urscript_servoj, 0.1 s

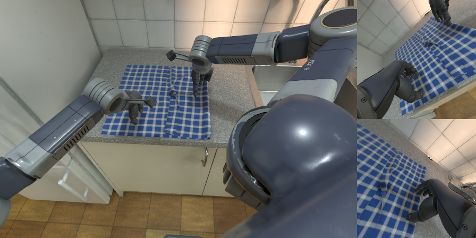R joints 76 101 -111 91 67 -60 81, 471 -497 74, -5 7 -100, 58 -81 -9, 67, tips 15 5 126, 21 86 125, 4 88 125, -12 90 122, -27 92 108. L joints -13 75 -77 62 52 -60 30, 504 -225 74, 1 -1 -100, -68 73 -1, 42, tips 15 -19 124, 21 -76 126, 4 -77 125, -12 -77 122, -28 -79 109. Torso joints 627. Camera 89 -52 574, 47 -42 -77, -67 -75 0
servoj([1.3239, 1.7603, -1.9419, 1.5879, 1.1675, -1.0404, 1.4123]) # right
rq_move(78) # right
set_thumb([0.015, 0.005, 0.126]) # right
set_index([0.021, 0.086, 0.125]) # right
set_middle([0.004, 0.088, 0.125]) # right
set_ring([-0.012, 0.090, 0.122]) # right
set_little([-0.027, 0.092, 0.108]) # right
servoj([-0.2306, 1.3023, -1.3505, 1.0843, 0.9143, -1.0441, 0.5305]) # left
rq_move(143) # left
set_thumb([0.015, -0.019, 0.124]) # left
set_index([0.021, -0.076, 0.126]) # left
set_middle([0.004, -0.077, 0.125]) # left
set_ring([-0.012, -0.077, 0.122]) # left
set_little([-0.028, -0.079, 0.109]) # left
set_torso([0.627])

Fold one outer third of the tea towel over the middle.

servoj([1.2796, 1.7084, -1.9435, 1.3893, 1.1931, -0.9442, 1.2241]) # right
rq_move(61) # right
set_thumb([0.015, 0.002, 0.125]) # right
set_index([0.021, 0.089, 0.125]) # right
set_middle([0.004, 0.089, 0.125]) # right
set_ring([-0.013, 0.090, 0.122]) # right
set_little([-0.027, 0.091, 0.109]) # right
servoj([-0.3259, 1.2882, -1.3706, 1.0588, 0.8587, -1.0384, 0.6268]) # left
rq_move(138) # left
set_thumb([0.015, -0.017, 0.124]) # left
set_index([0.021, -0.077, 0.126]) # left
set_middle([0.004, -0.076, 0.125]) # left
set_ring([-0.013, -0.077, 0.122]) # left
